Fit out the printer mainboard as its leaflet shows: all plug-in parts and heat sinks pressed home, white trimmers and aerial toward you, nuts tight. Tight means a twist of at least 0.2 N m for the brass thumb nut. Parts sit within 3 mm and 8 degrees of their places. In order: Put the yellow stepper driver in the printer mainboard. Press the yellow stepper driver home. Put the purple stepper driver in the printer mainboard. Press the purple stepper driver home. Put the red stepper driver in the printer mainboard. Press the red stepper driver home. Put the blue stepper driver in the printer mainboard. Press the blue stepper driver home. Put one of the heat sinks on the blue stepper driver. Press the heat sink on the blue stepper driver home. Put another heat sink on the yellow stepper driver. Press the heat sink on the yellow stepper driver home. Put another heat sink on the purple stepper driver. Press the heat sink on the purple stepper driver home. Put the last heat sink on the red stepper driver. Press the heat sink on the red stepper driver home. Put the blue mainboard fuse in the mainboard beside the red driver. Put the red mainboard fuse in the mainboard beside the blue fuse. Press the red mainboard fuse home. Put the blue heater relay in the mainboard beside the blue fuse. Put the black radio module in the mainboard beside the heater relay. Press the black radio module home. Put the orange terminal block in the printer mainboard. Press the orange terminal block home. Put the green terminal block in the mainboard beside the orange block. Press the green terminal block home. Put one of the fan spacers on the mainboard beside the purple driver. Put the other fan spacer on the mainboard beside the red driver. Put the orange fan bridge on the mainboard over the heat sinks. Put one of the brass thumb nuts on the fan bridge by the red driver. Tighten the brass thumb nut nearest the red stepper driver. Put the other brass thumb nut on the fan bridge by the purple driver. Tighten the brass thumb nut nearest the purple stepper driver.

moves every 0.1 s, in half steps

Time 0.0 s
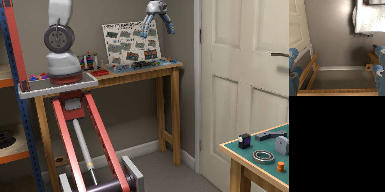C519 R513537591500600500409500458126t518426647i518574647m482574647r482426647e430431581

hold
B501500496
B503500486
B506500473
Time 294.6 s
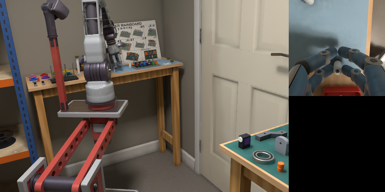C519 R449598705514599507542500409000t518494647i518509647m482515647r482486648e433477627

R501466502t500502499i500498499m500498499r500504498
R508438505t500505497i500494497m500493498r500510497
R519422512t500504497i500495497m500494498r500508497
R548438529r500507498
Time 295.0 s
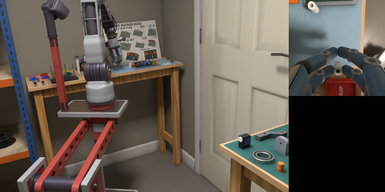C519 R452586706514599507542500409000t518495646i518508647m482515646r482488647e433477620

R576468547t500503499i500496498
R590490555
R591498557
R592500558
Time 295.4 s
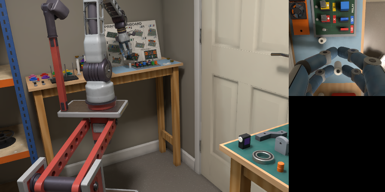C519 R469582717513599506542500409000t518495647i518508646m482515646r482488647e437478632

R593500555501502497500
R593500555
R591500557
R591500557
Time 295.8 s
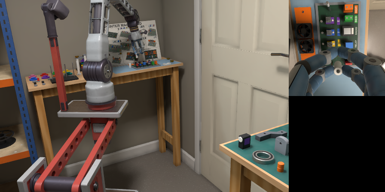C519 R489582730514599506541500409000t518495647i518508646m482515646r482488647e445482646

R591500557
R590502555502498499500i500496498
R584502552
R564500538
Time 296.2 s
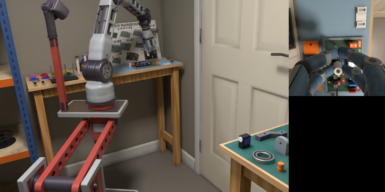C519 R509582742513599506542500409000t518495647i518508646m482515646r482488647e456489659

R541500524
R519498512
R505500504500500500500
Rt500502498
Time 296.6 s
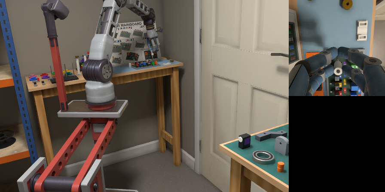C519 R514582745514599507542500409000t518496647i518508646m482515646r482488647e460492663

hold
hold
R500504500
R501506502498500501500i500497499
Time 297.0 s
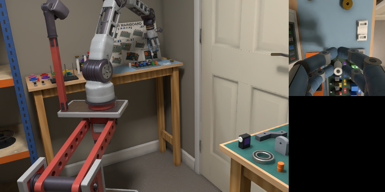C519 R514582745514599507542500409000t518495646i518508646m482515646r482488647e460492663

R501508502
R501508502
R500508500
R500510500
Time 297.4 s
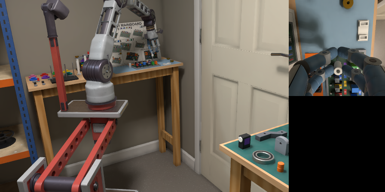C519 R514584745513599506542500409000t518495646i518508646m482515646r482488647e460492664

R500516500
R500522500
R500528500
R500534500
